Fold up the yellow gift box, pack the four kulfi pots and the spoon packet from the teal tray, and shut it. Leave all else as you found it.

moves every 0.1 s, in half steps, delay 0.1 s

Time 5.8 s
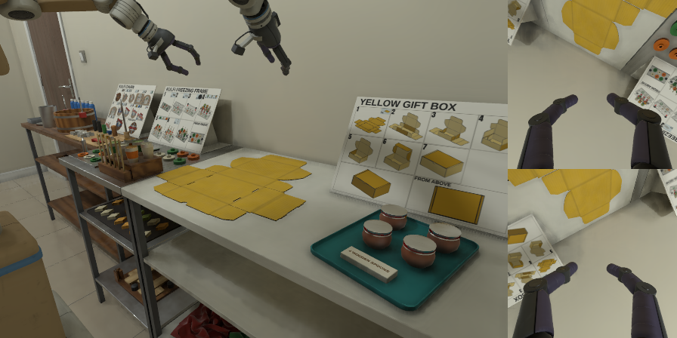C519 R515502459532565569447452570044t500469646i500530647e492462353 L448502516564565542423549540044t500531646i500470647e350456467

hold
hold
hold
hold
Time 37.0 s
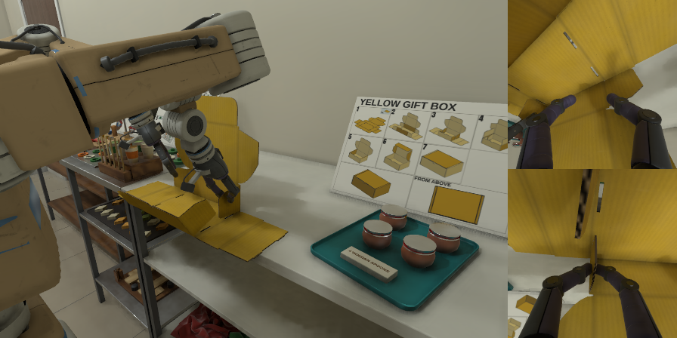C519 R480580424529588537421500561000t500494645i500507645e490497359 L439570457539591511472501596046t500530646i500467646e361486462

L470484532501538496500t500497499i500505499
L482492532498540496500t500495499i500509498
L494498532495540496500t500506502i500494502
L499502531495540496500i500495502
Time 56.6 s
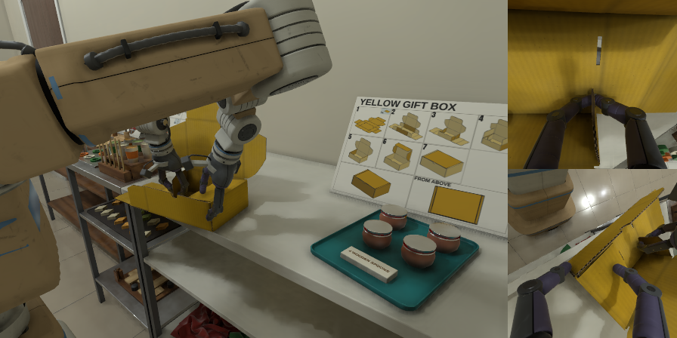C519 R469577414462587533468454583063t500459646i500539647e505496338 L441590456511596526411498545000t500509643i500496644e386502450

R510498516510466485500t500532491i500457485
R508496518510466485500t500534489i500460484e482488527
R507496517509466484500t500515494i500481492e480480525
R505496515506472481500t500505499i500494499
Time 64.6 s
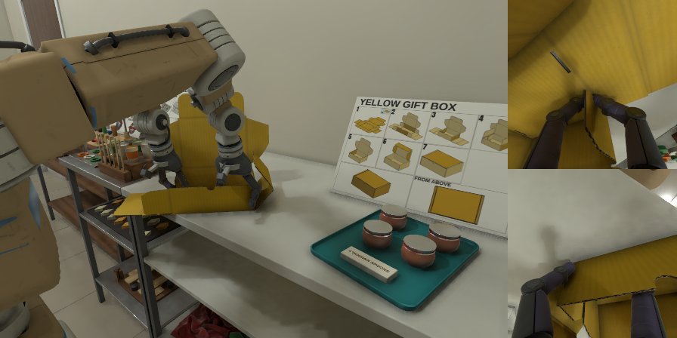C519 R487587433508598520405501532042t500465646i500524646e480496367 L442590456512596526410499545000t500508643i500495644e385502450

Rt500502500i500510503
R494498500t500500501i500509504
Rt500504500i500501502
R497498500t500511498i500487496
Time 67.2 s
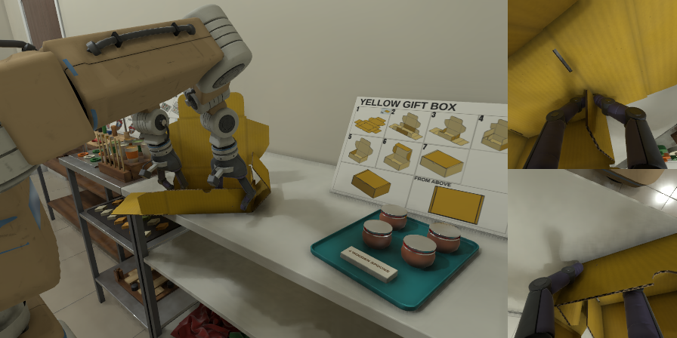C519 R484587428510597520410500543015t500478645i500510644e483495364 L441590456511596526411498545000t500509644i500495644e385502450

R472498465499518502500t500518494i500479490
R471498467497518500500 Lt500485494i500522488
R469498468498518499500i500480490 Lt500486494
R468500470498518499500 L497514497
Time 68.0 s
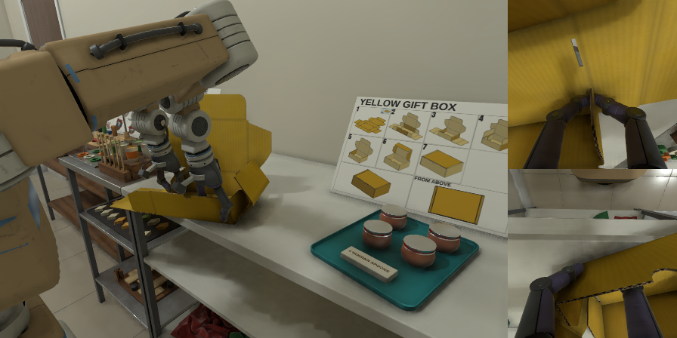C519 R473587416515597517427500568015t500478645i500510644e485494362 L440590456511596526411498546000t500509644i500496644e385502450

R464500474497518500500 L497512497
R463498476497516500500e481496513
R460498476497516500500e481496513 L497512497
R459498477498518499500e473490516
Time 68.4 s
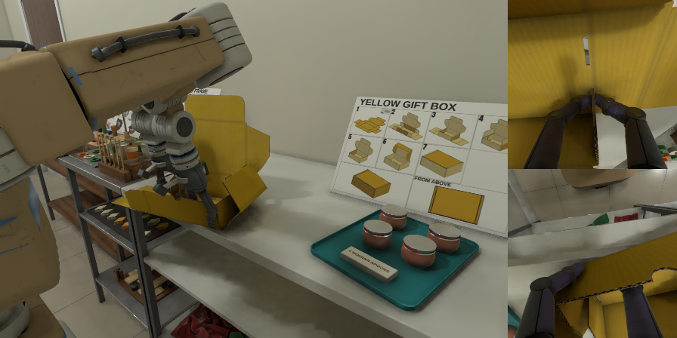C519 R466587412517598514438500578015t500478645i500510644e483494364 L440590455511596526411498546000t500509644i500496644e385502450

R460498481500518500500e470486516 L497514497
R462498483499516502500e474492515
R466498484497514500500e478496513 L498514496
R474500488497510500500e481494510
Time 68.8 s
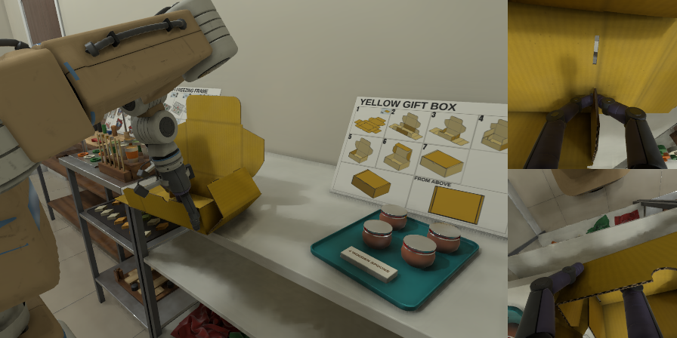C519 R459587408519597511450500587015t500479645i500510644e478492367 L440590455511596526411498546000t500509644i500496644e385502450

R481498491497504500500e483492507 L498512496
R488498492
hold
hold
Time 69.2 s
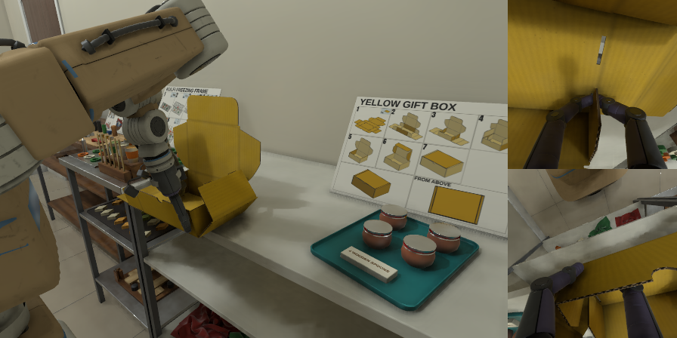C519 R456587407520597509456500590015t500479645i500510645e475491369 L440589455511596526411498546000t500509644i500496644e385502450

hold
R498498499500500500500
hold
hold
hold
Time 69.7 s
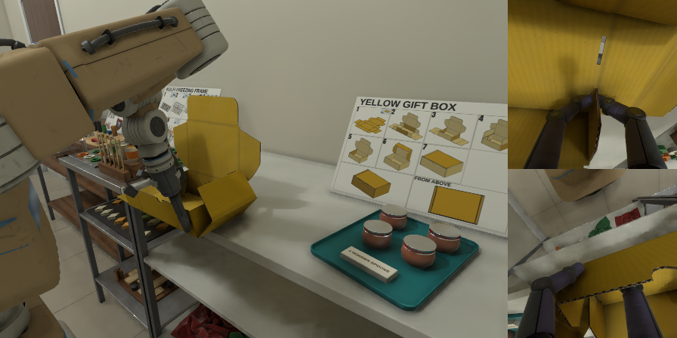C519 R456587407520597510458500591014t500479645i500510645e475491369 L440589455511596526411498546000t500509644i500496644e385502450

R498498499500500500500
hold
hold
hold
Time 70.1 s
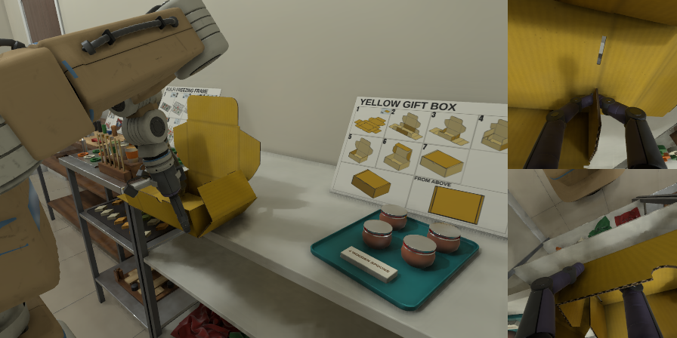C519 R456587407520597510459499591014t500479645i500510645e475491369 L440589455511596526411498546000t500509644i500496644e385502450

Rt500516494i500480490 L500516497t500483492i500525485
R498496499t500511496i500488495 L500520497t500475485i500535474
R494482492497492500500t500494500i500512501 Lt500474485i500537473
R489466482t500497501i500513502e495468490 L500520497t500474485
R484448473t500484501i500526502e490446484 Li500537473
R485436468498496499500t500493501i500514501e490432475
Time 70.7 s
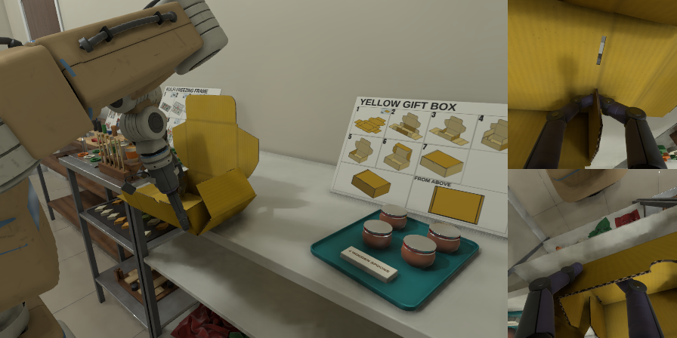C519 R455584405520598510456500590026t500476646i500518646e475488368 L440590455511596526411498546000t500509643i500496644e385502450

R492436467500490500500t500485499i500519499e496436468
R499446470501482498500t500496500i500505500e512452465
R510466477504474498500t500489500i500511500e520472467
R516484485504466498500t500494500i500505500
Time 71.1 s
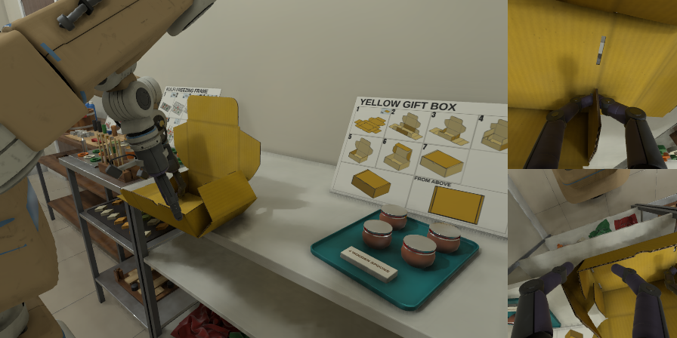C519 R452572399519597512450499586060t500462646i500538647e474475361 L440590455511596526411498546000t500509643i500496644e385502450

R519494487504462498500t500493500i500506500
R519494490504462498500t500496500i500504500
R520494489507464498500
R520496489507464498500t500498500i500502500
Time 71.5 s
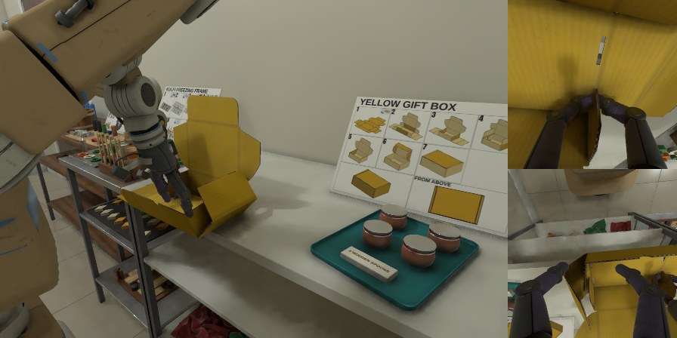C519 R456570396517597520429498570074t500454646i500545647e481473355 L440590455511596526411498546000t500509643i500496644e385502450

R520496489507464498500
R518496489504464498500i500502500
R518494489504462498500t500499500
R519494490507462498500t500499500i500502500
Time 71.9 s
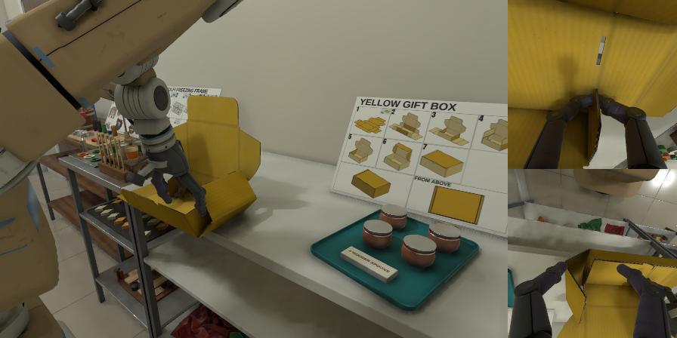C519 R460569394511595528413496549077t500452646i500546647e490474347 L440590455511596526411497546000t500509643i500496644e385502450

R521494491507462498500t500499500
R522496490506462500500t500498500i500502500e536512447
R521496492506462500500e536516444
R521498491507462498500
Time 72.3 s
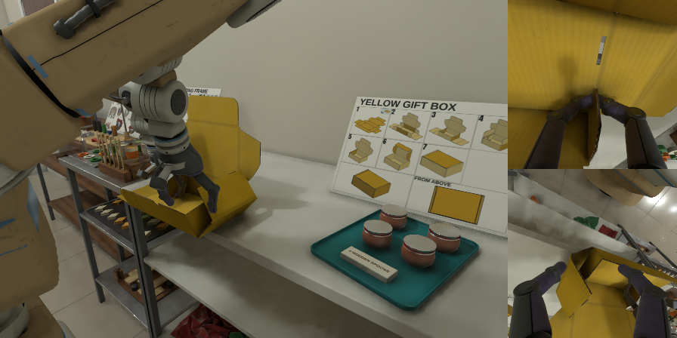C519 R465569392503594534403495523080t500451646i500548647e498477337 L440590455511596526411497546000t500509643i500496644e385502450

R517516493505468497500
R515534498504478498500
R509546505
R505546510500502500500
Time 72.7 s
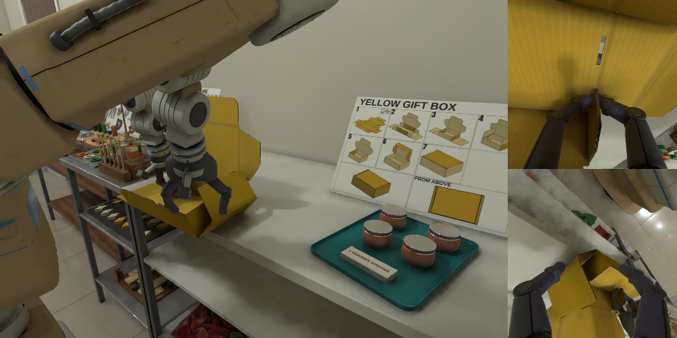C519 R468572391496592538400496500082t500450646i500549647e505483329 L440590455511596526411497546000t500509643i500496644e385502450

R498526511500510500500
R495508512500516500500
R492496512501518498500
R491496513501518498500
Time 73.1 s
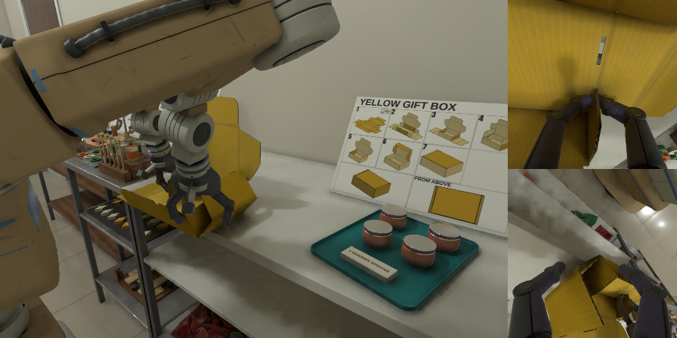C519 R469578393498592538400495506082t500450646i500549647e505488333 L440590455511596526411497546000t500509643i500496644e385502450

R492498512500518500500
R492498512500518500500
R493498515500518500500
R491498516498518499500
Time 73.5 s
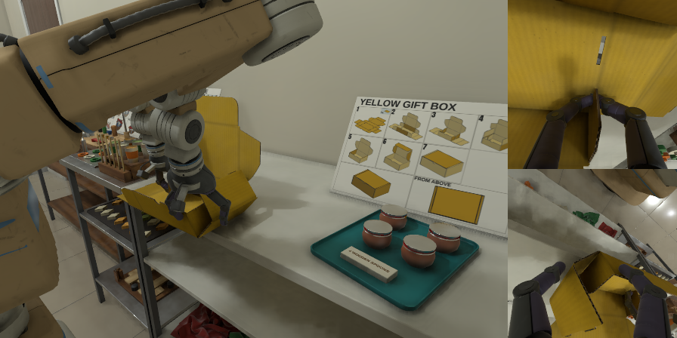C519 R468578396503592538402495519083t500450646i500549647e502487338 L440590455511596526411497546000t500509643i500496644e385502450

R493498518497518500500e478488531
R493498518499516502500e478490528
R489498522500510500500
R482498527500504500500
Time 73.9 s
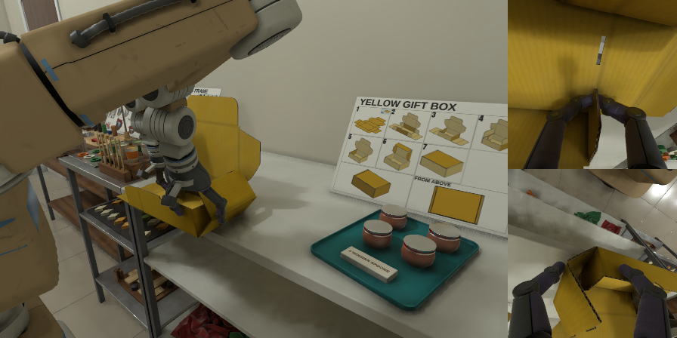C519 R466578399507593537405495531083t500450646i500549647e497485345 L440590455511596526411497546000t500509643i500496644e385502450

R477498530502496501500i500501499
R478498528503490503500
R480500525503488503500t500501499
R484500518503490503500
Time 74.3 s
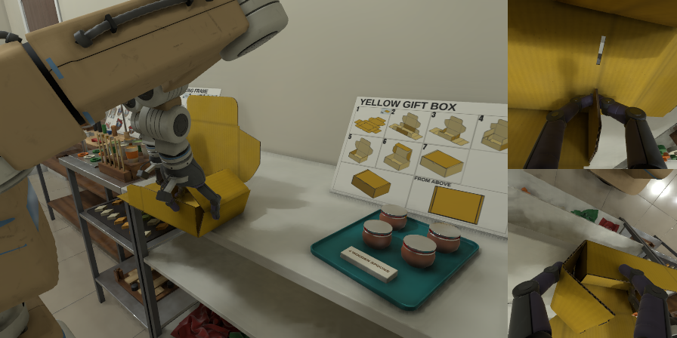C519 R463578405506593537405494529083t500449646i500549646e495485349 L440590455511596526411497546000t500509643i500496644e385502450

R491500511
R496498505502498501500
R499498502i500500501
Rt500502501
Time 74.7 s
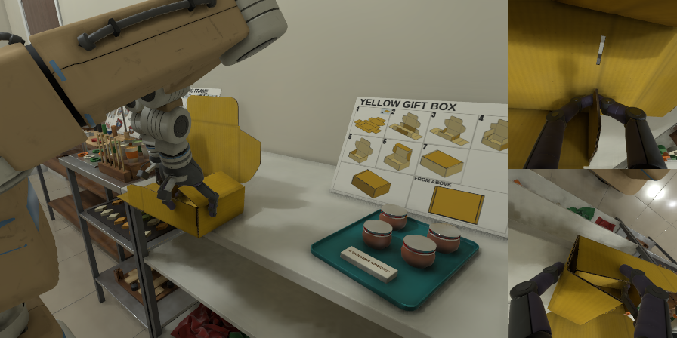C519 R460579408503592538403493525084t500449645i500550646e495487350 L440590455511596526411497546000t500509643i500496644e385502450

hold
R500496500503500505500
R498494499508498509500
R500492497511498512500t500502500i500499500
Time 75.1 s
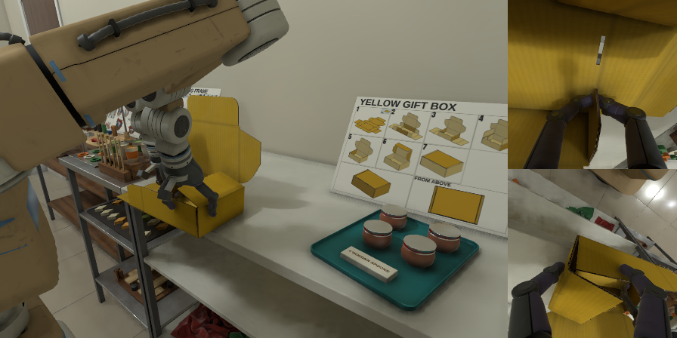C519 R461578408502592539403491524084t500450646i500550647e496487349 L440590455511596526411498546000t500509643i500496644e385502450

R501492498512500513500
R501492498512500516500t500505500i500493500
R501492498514498517500t500508500i500488500
R503492497515498519500
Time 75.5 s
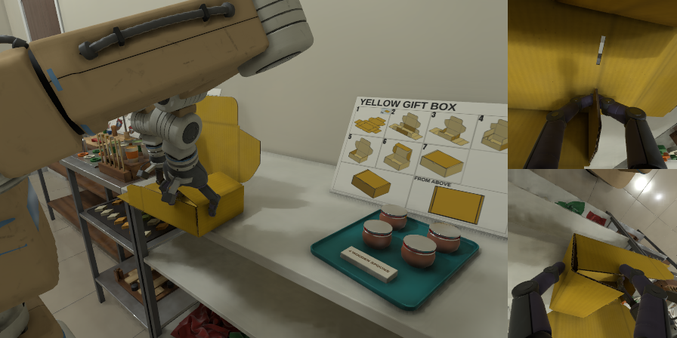C519 R461577407493588547405480522082t500450646i500549647e502491341 L440590455511596526411498546000t500509643i500496644e385502450

R504492495515498519500i500493500
R502490494515498519500i500496500
R504490495517498520500i500498500
R504490495516498522500e522532435
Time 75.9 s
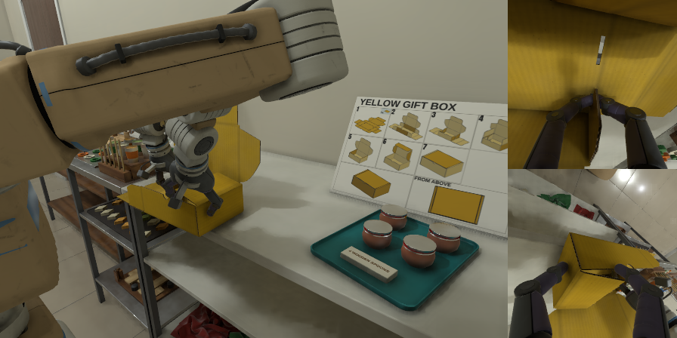C519 R461575407481581556408466518070t500455646i500542647e509498329 L440590455511596526411498546000t500509643i500496644e385502450

R504490495514498520500t500503500i500499500
R504490501508500521500t500494500i500508500
R505492507501504520500t500493500
R508494515491510519500t500493500
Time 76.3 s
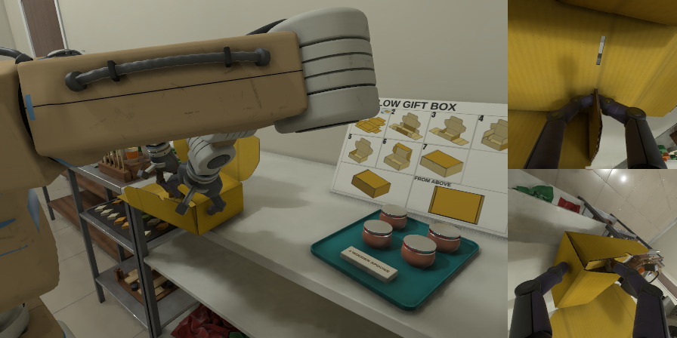C519 R462573406469572562414451514072t500454646i500542647e512504318 L440590455511596526411498546000t500509643i500496644e385502450

R510494519481512518500t500498500i500502500
R514494523479512518500
R517498523477512520500t500502500i500496500
R521500524477510520500t500504500i500499500
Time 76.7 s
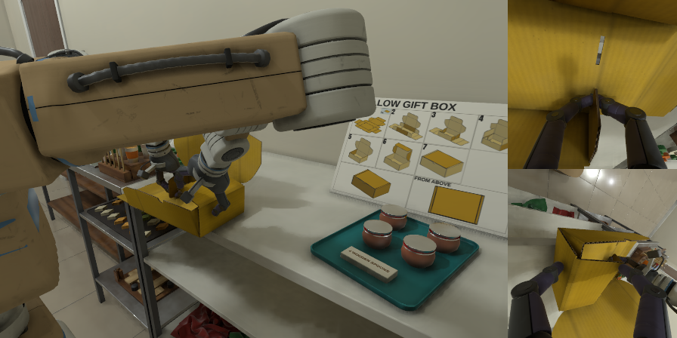C519 R465572410464573558423441526085t500447646i500549647e512503321 L440590455511596526411498546000t500508643i500496644e385502450

R524502524477508520500t500509500i500492500
R526504522479506518500t500509500i500492500
R526506522477506514500
R523508520476504506500t500506500i500494499
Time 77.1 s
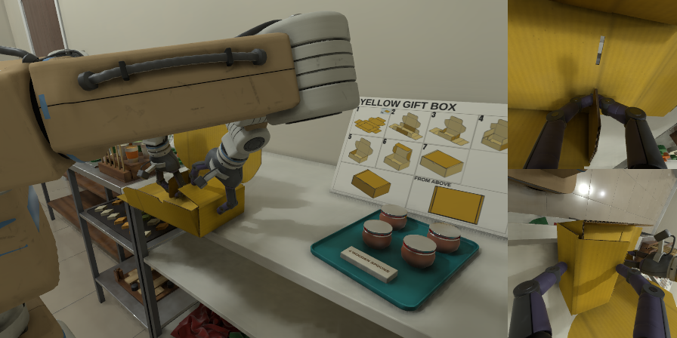C519 R470573414456576548434436540072t500454646i500543647e510503327 L440590455511596526411497546000t500509643i500496644e385502450

R515508516476500497500t500506500i500494499
R508510509475500486500t500508499i500491499
R503510505477502477500t500508499i500489499e467464556
R502510501480502474500t500504500i500492500
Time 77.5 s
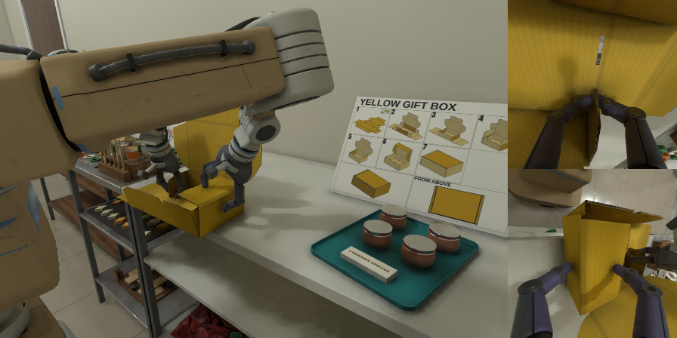C519 R474575417456583534435444551059t500463646i500538646e506500338 L440590455511596526411497546000t500508643i500496644e385502450

R503510503480500474500
R502512501480500474500
R502510501481500476500i500493499
R503512500483502477500
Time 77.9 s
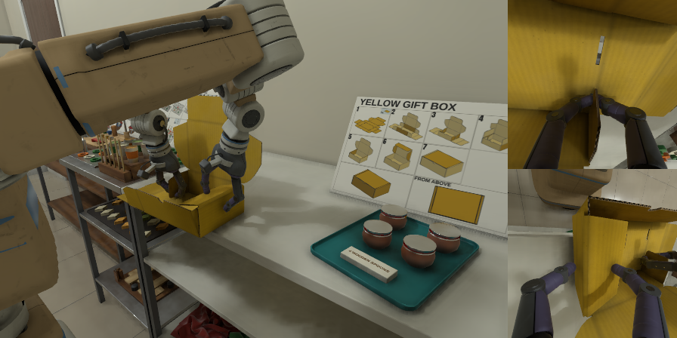C519 R475577418471593522427464558053t500467646i500537646e498493348 L440590455511596526411498546000t500508643i500496644e385502450

R503514497483502477500
R504518495482500479500
R504524495483500480500
R505530494488500487500
